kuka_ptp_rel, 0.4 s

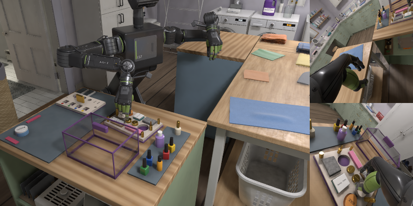R joints 107 66 -110 118 57 -86 96, 472 -347 58, 0 0 -100, 75 -67 0, 19, tips 15 23 124, 15 70 125, 7 44 67, -10 41 59, -22 40 54. L joints 77 68 -41 125 88 -90 29, 400 249 204, 1 0 -100, -91 42 -1, 32, tips 15 -23 124, 24 -70 125, 7 -70 125, -10 -41 66, -21 -39 60. Torso joints 354. Base. Camera 1352 -825 698, -70 50 -50, 58 82 1

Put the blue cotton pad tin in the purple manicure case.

R: PTP_REL {A1 0.73, A2 0.21, A3 0.75, A4 0.03, A5 0.90, A6 -0.84, A7 -0.84}
R: GRIP(20.1)
R: SET_middle({middle_x 0.1, middle_y -0.4, middle_z 6.0})
R: SET_ring({ring_x -0.4, ring_y 0.4, ring_z 4.1})
R: SET_little({little_x -0.5, little_y 0.0, little_z 0.8})
L: GRIP(32.2)
